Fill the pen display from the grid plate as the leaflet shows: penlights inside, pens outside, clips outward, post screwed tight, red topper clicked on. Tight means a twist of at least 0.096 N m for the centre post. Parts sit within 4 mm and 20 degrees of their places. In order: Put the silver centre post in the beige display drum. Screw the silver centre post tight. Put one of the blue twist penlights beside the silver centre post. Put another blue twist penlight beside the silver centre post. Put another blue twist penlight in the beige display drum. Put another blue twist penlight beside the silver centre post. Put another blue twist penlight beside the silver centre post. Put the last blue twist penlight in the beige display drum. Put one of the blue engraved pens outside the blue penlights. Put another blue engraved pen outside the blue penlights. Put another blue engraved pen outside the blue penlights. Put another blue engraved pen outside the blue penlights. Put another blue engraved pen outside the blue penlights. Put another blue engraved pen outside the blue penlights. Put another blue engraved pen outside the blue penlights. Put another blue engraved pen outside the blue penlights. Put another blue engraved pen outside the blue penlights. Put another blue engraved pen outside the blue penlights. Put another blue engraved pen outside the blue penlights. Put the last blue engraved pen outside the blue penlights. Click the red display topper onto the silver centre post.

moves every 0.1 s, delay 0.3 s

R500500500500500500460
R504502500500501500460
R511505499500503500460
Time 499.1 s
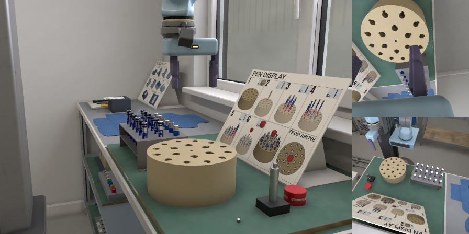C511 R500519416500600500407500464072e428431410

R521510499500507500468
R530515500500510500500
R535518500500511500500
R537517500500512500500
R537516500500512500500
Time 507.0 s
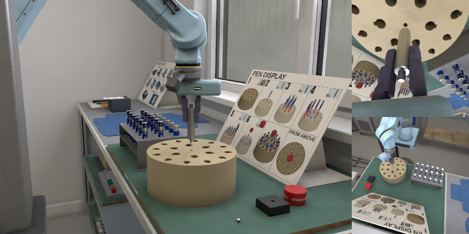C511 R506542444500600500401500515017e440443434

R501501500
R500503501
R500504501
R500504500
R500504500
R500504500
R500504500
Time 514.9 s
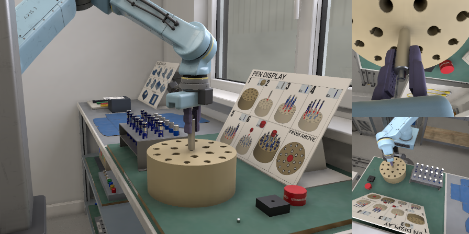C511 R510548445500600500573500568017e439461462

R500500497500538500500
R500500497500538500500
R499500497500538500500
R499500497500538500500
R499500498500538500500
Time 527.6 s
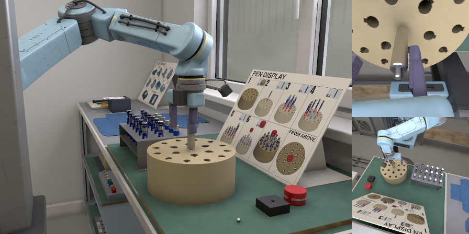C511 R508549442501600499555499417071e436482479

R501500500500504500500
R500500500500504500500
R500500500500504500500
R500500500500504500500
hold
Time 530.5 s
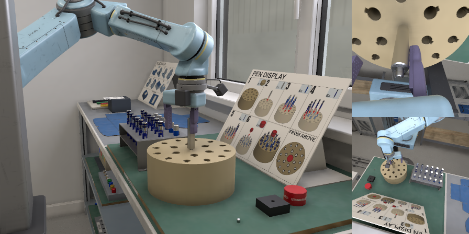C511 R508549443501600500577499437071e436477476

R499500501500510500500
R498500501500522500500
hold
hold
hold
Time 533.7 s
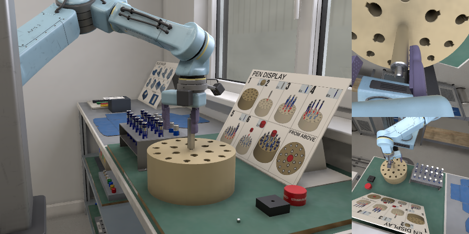C511 R509549443501600500582499443071e436475474

R499493502
R498493502
R498493502
R498495502
hold
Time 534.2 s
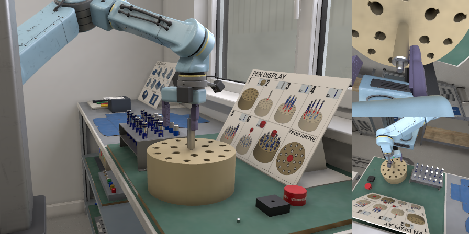C511 R509546443501600500582499443071e436474474

hold
R499499502500498500500
R498499502500488500500
R498500503500476500500
R500500500500504500500
hold
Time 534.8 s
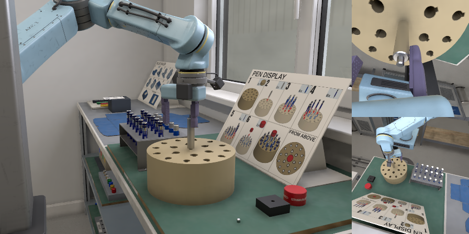C511 R509545443501600499583499444071e435473473

hold
hold
hold
R500500500500501500500
R500500500500503500500
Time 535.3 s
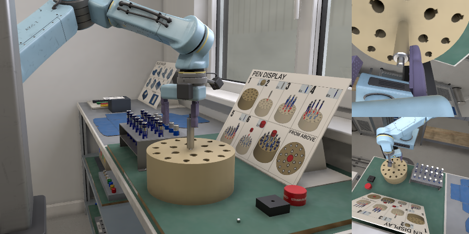C511 R509545443501600499584498445071e435473473

R500500500500504500500
R500500500500504500500
R500500500500504500500
R500501500500504500500
R500500500500504500500
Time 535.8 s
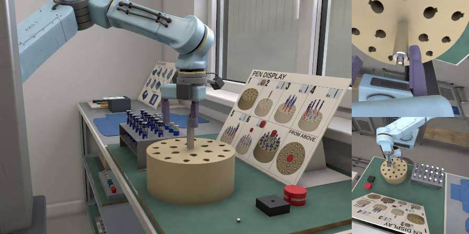C511 R509545443501600499582498443071e435473473

R500500500500504500500
R500500500500504500500
hold
hold
hold
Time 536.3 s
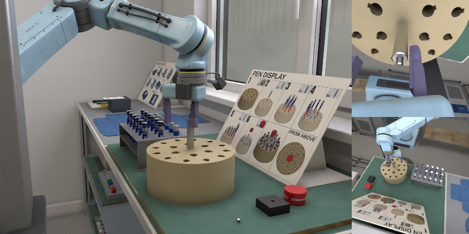C511 R509545443501600499577498436071e435474474

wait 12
R500498500
R499495501
R499494501
R499494501
R499495501
R499495501
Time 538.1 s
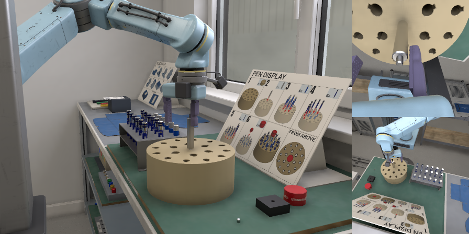C511 R509544443501600499576498435071e435474474

R500497501
hold
hold
hold
R499500501500494500500
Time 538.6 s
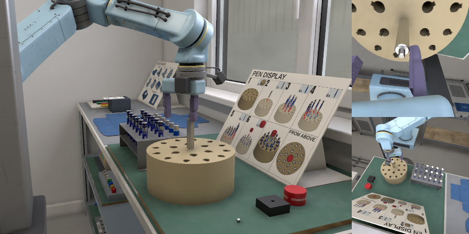C511 R508541443501600499576498435071e434473474

R499500501500484500500
R499500501500477500500
R499500501500474501500
R499500500500474501500
R499500501500475501500
R499500501500510500500
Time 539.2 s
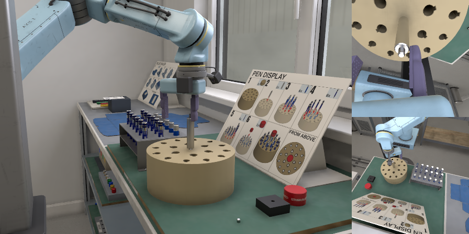C511 R509541443502600499587498451071e433469471

hold
R499500501
hold
hold
R499500501500501500500
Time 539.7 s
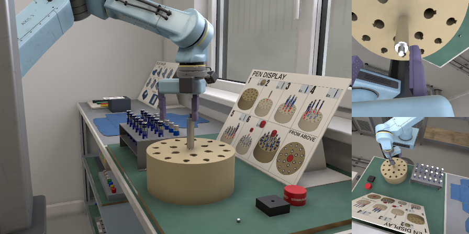C511 R509541443502600498592497461071e434467470

R499500501500503500500
R499500500500504500500
R500500500501504501500
R500500500501504501500
R500500500500504500500
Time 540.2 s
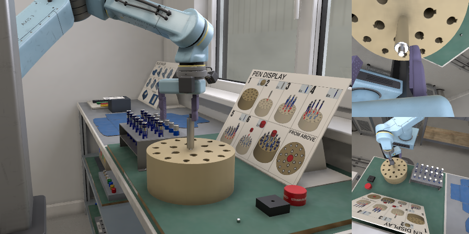C511 R509541443502600498591497460071e434468470

R500500500500504500500
R500500500500504500500
R500500500500504500500
hold
R500500500
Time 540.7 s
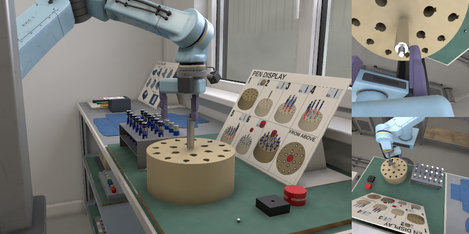C511 R509541443502600499588498452071e434469471

hold
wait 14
R500498500
R499495500
R499494500
R499494500
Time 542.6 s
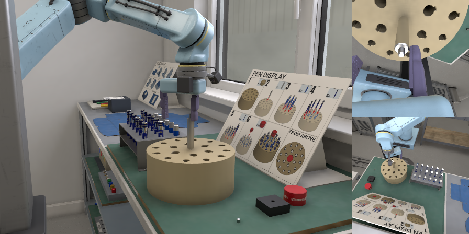C511 R509541443502600499586498449071e434469471

R499495501
R499495501
hold
R500499500
hold
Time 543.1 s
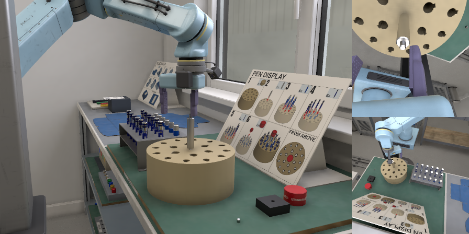C511 R508538443502600499586498449071e433468470

hold
R500500500500494500500
R500500500500483500500
R500500500500475500500
R500500500500472500500
R500500500500472500500
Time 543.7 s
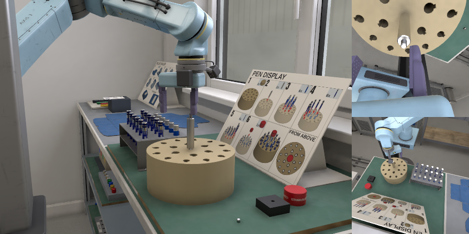C511 R508538443502600499589498455071e432467470

R500500500500473500500
R500500500500473500500
R500500500500472500500
R500500500500473500500
R500500501499472500500
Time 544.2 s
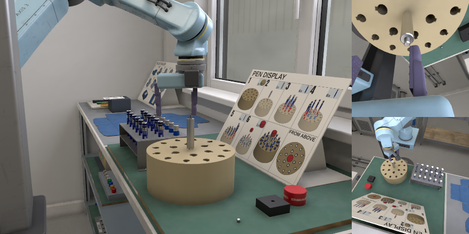C511 R508538443502600500600498500071e433459462

R499500501499473500500
R499500501500473500500
R499500500500479500500
R500500500500490500500
hold
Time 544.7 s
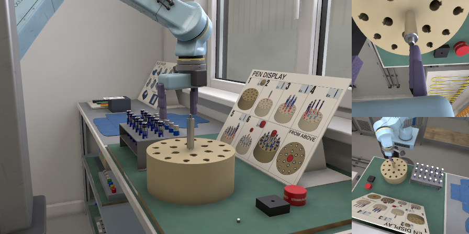C511 R508538444502600500583498555071e434452454

hold
hold
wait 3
R500501499e504494489
R500504499e505495489
R500506499
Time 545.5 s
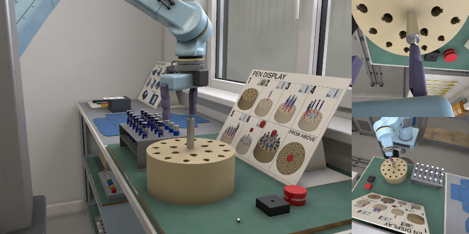C511 R508538444502600501575498567071e434450451

R500500500
hold
hold
hold
hold
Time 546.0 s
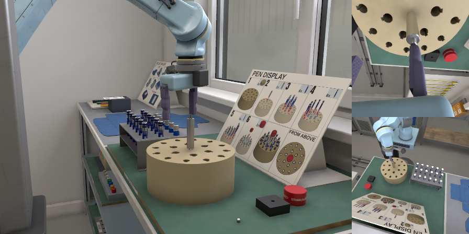C511 R508538444502600501575498567071e435448448

hold
R500498500500500500461
R501495501
R503495505500500501500
R504497509
R505502511
R504506509
